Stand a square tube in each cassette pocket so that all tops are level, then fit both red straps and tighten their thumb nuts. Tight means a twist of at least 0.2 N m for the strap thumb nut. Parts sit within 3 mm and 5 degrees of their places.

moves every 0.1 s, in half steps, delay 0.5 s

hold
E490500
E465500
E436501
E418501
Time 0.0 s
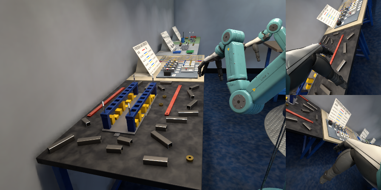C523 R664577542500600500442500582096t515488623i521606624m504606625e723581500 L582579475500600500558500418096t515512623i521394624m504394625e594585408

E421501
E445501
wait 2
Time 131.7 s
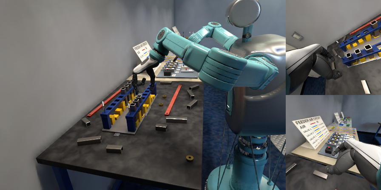C523 R552577580439577521532500595028t515517624i515576625m507544574e623534596 L496572428500600500600500506029t515483625i515424626m506456574e549536363

hold
R500524500
R500550500
R501580502
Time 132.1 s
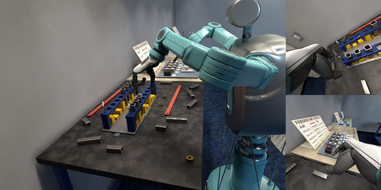C523 R553577581439577520532500595028t515517624i515576625m507544574e623534597 L496571430500600500600500506029t515483625i515424626m506456574e549536364

R501598504
R501606502e471540503
R503604501e473536500
R502590499500498500500e472534496
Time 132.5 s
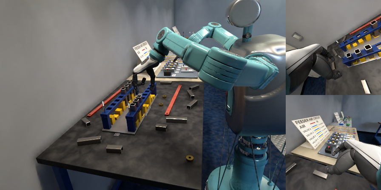C523 R552579581439577520532500595028t515517624i515576625m507544574e623534597 L496571429500600500600500506029t515483625i515424626m506456574e549536363

R503572501e481530500
R500544500e487516500
R500520500
hold
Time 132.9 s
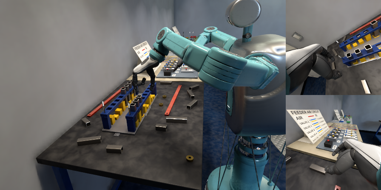C523 R552598581439577521532500595028t515517624i515576625m507544574e618542598 L496571429500600500600500506029t515483625i515424626m506456574e549536363

hold
hold
hold
hold
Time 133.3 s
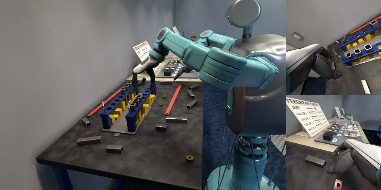C523 R553613581439577520531500595028t515517624i515576625m507544574e614548597 L496572429500600500600500506029t515483625i515424626m506456574e549536363

R501498502
hold
R501500502
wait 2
R490504503
R481508506
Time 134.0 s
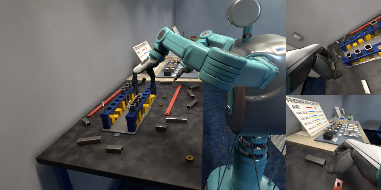C523 R553613581439577520531500595028t515517624i515576625m507544574e613548597 L496571429500600500600500506029t515483625i515424626m506456574e549536363

R471514509
R468520510t500502500i500498500
R468526510t500504500i500496500
R471530509t500502500i500499500
R479528507t500501500i500499500
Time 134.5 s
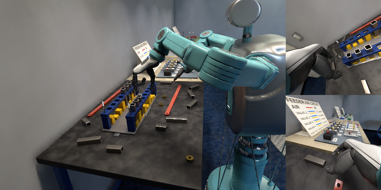C523 R552614582439577520531500595028t515517624i515576625m507544574e613548597 L496571429500600500600500506029t515483625i515424626m506456574e549536363

R487524504t500510499i501490499m500500498
R494514502t500501500i500499500m500499500
R500506500500498500500t500504500i500496500
Rt499498501i499503501m500500501
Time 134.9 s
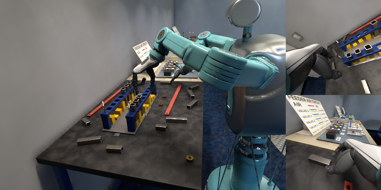C523 R546618584439577520531500595026t515519624i515574625m507544574e609549596 L496571429500600500600500506029t515483625i515424626m506456574e549536363

R500500500t500501500i500499500
Rt500504500i500496500
Rt500505500i500495500
Rt500504500i500496500
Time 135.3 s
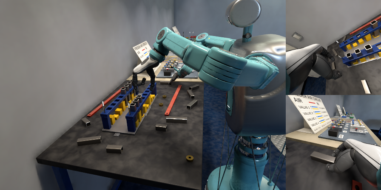C523 R543623585439577520531500595017t516525624i516569625m507544573e606552595 L496571429500600500600500506029t515483625i515424626m506456574e549536363

Rt500499500i500495500
Ri500495500
Rt500506499i500494499
Rt501520494i502485494m500500497
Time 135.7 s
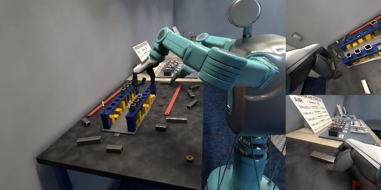C523 R543623585439577520531500595017t515525624i516569625m507543574e606552595 L496571429500600500600500506029t515483625i515424626m506456574e549536363

Rt503531489i505475489
Rt503532487i505472487m500500497
Rm500500497
Rt509527489i494472486m500500497
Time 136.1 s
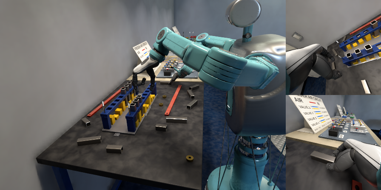C523 R543623585439577520531500595014t515526624i515564626m507544574e606552595 L496571429500600500600500506029t515483625i515424626m506456574e549536363

Rm500500497
Rt512528489m500500497
Rt509530488i505472487m500500497
hold
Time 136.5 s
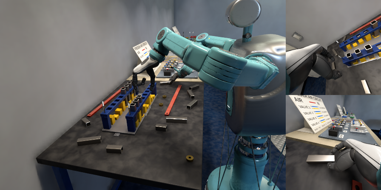C523 R543623585439577520531500595006t512532623i527562625m507544571e606552595 L496571429500600500600500506029t515483625i515424626m506456574e549536363

Rm500500497
hold
hold
R498486501498500494500t502531487m500501499
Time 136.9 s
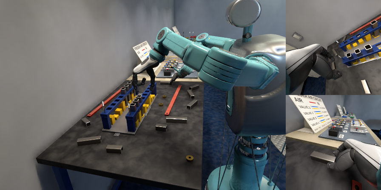C523 R543623585439577520530500595009t516529624i515563625m507544567e607552595 L496571429500600500600500506029t515483625i515424626m506456574e549536363

R496474501495500485500
R492468502492500475500
R490468503490500468500
R490468503489500464500
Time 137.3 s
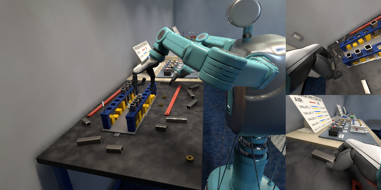C523 R543623585439577520531500595010t518529624i515563625m507544564e606552595 L496571429500600500600500506029t515483625i515424626m506456574e549536363

R489470504488500462500
R487472504488500462500
R487472504486500462500e472476479
R486474502486500462500e467476475
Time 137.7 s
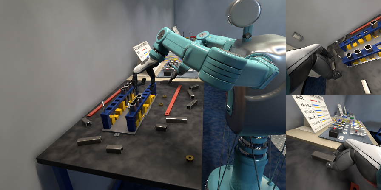C523 R542619585447583517531500595010t517529624i515563625m507545563e607548595 L496571429500600500600500506029t515483625i515424626m506456574e549536363

R484476503489500464500t501530488
R483480505489500464500
R483482505489500464500
R483484505489500464500
